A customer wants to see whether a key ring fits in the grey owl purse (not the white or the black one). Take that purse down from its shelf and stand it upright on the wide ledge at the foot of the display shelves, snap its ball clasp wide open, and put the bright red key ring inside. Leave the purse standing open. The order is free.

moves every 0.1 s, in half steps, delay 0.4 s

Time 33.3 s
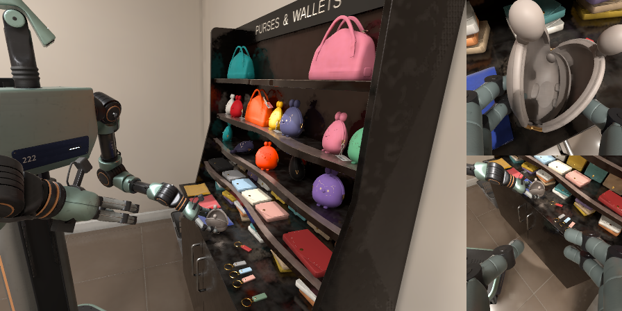C516 R442569376536556575593486465046t500468645i512531647m488531647e364587357 L484648495582557501496506400047t500533645i512466646m488473646e366605531

Lt500484496i500513497m500511497
Lt500494499i500505499m500504499
Lt500501500i500499500m500499500
Lt500502500i500498500m500498500
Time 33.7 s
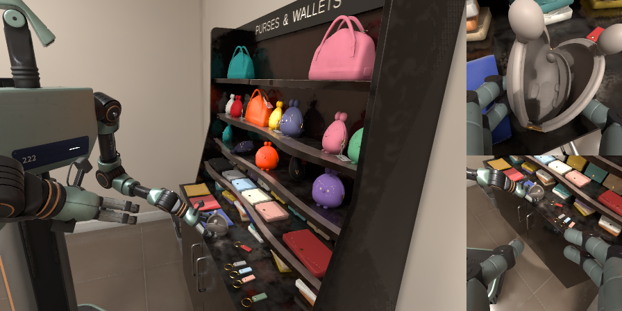C516 R442569376536556575593486465046t500468645i512531647m488531647e364587357 L484653495582557501497506400047t500533645i512466646m488473646e366605529

Lt500504500i500497500m500497500
Lm500497500
Lm500496501
Li500501500
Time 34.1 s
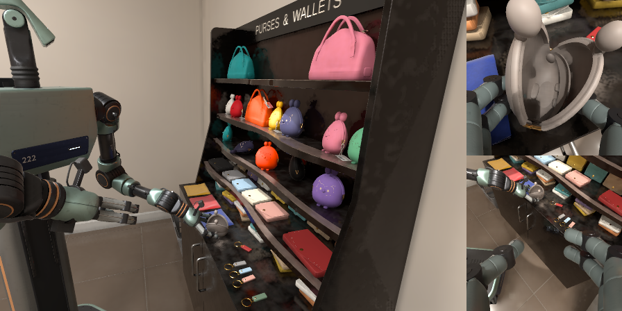C516 R442569376536556575593486465046t500468645i512531647m488531647e364587357 L484653495582557501497506400050t500534645i512464646m488472646e366606529

Lt500503500i500499500m500490501
L499500503t500512500i500491500m500478500
L499498503i500490500m500475499
Lm500478499
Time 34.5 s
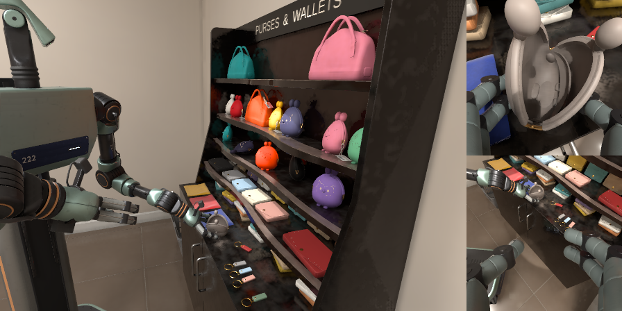C516 R442569376536556575593486465046t500468645i512531647m488531647e364587357 L484653495582557502497507400054t500537645i512462646m488470646e366606529

Li500496500m500493499
Lm500503500
Lm500507501
Lm500506501
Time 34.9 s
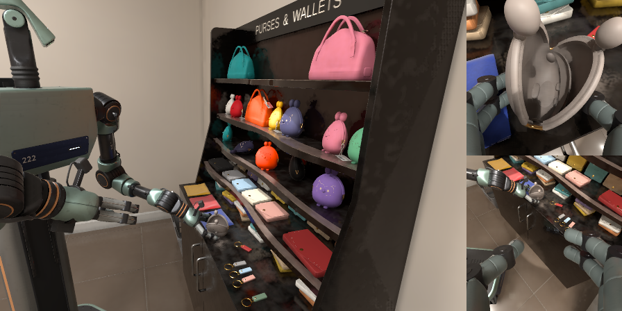C516 R442569376536556575593486465046t500468645i512531647m488531647e364587357 L485653495582557502497506400078t500547645i512454646m488450646e366606529

L498498501
hold
R499500498
hold
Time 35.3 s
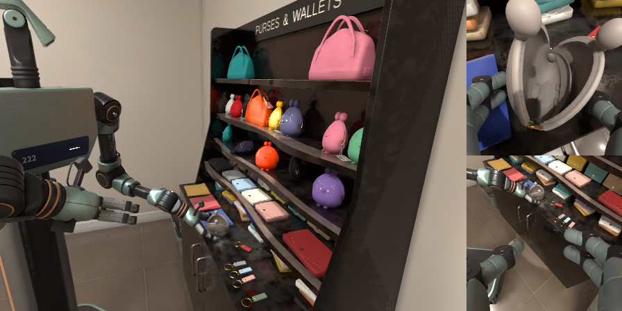C516 R442569376536556575593486465046t500468645i512531647m488531647e364587357 L484653495582557502497506400081t500549645i512452646m488449646e366606529

hold
hold
L483490501
L463480501
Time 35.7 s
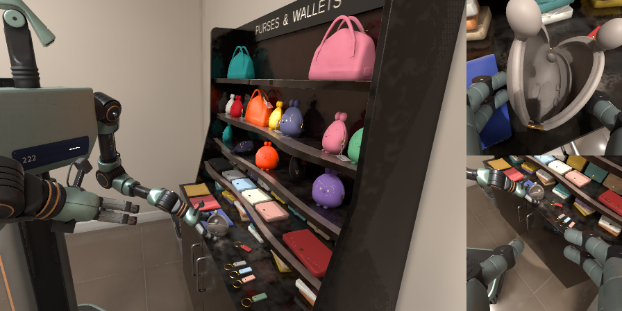C516 R442570376536556575593486465046t500468645i512531647m488531647e364587357 L484653495582557502497506400080t500549645i512452646m488451647e366605530

L447472499
L443466499t500498500i500502500m500503500
L452454495500498500500t500495500i500505500m500505500
L468438488499496503500t500498500i500504500m500503500
L499414477498492505500t500497500i500505500m500505500
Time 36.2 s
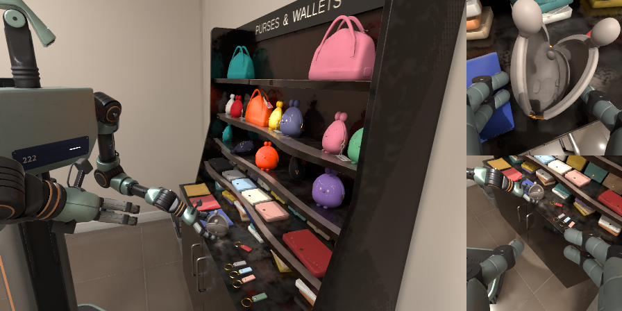C516 R442570376536556575593486465046t500468645i512531647m488531647e364587357 L480650495582557502497506400080t500549645i512452646m488452647e360604531

L523400468496488506500t500498500i500505500m500505500
L554408453495482509500t500497500i500505500m500505500
L577432442495478513500t500495500i500504500m500505500
L599462431494474516500t500495500
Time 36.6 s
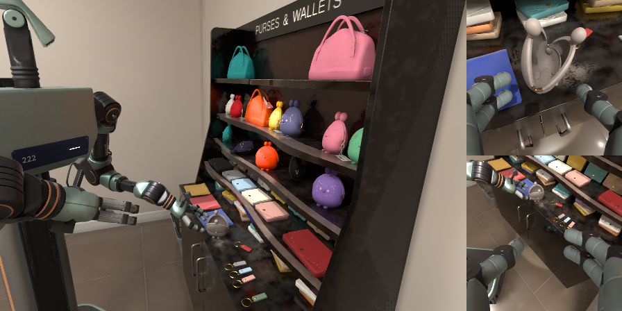C516 R442570376536556575593486465046t500468645i512531647m488531647e364587357 L471639493581558503499506400074t500546645i512456646m488455647e354603527

L605494430494472516500i500503500
L599530437493474514500t500489499i500509499m500509499
L587560449494478511500t500497500i500503500m500503500
L565578463495484509500t500501500i500498500m500499500
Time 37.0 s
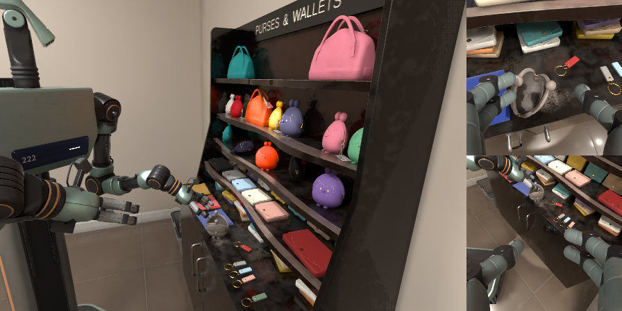C516 R442570376537556575593486465046t500468645i512531647m488531647e364587357 L481624485577563510511503401066t500543645i512460646m488460647e367609510

L547580473496488506500
L528560484497492503500
L516540491496496502500
L505518498
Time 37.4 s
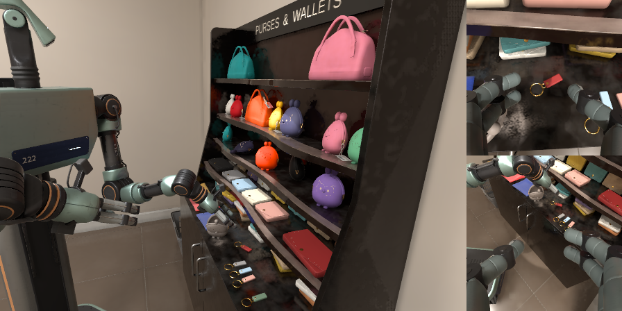C516 R442570376537556575593486465046t500468645i512531647m488531647e364587356 L504632470566572522530501405052t500535645i512466646m488466646e396605489

hold
L498498501500500500500
hold
hold
